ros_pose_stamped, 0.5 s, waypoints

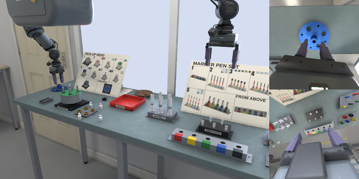R 434 -483 316, 0 0 -100, 0 -100 0, 94. L 380 664 59, 0 -1 -100, 100 -8 0, 42. Base. Camera -445 -729 496, 74 59 -32, 62 -79 -2
right_pose: {position: {x: 0.4340, y: -0.4834, z: 0.3156}, orientation: {x: 1.000, y: 0.000, z: 0.000, w: 0.000}}
right_gripper: {position: 0.0940}
left_pose: {position: {x: 0.3803, y: 0.6638, z: 0.0590}, orientation: {x: 0.736, y: 0.677, z: -0.002, w: 0.003}}
left_gripper: {position: 0.0420}
base: {forward: 0.0000, left: 0.0000, turn_left: 0.000}

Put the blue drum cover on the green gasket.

right_pose: {position: {x: 0.4342, y: -0.4834, z: 0.3157}, orientation: {x: 1.000, y: 0.000, z: 0.000, w: 0.000}}
left_pose: {position: {x: 0.3819, y: 0.6708, z: 0.0357}, orientation: {x: 0.736, y: 0.677, z: 0.003, w: -0.005}}
base: {forward: 0.0002, left: 0.0000, turn_left: 0.000}
